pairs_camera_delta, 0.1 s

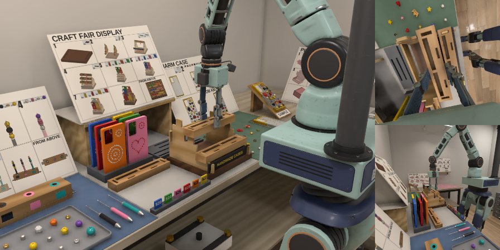R 75 -17 1291, 0 94 34, 74 23 -63, 44. Base. Camera 575, 0 -94 -34

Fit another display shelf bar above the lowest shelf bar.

position x=+0 y=+3 z=+1 grip=-10 | base forward=+0 left=+0 turn_left=+0.0
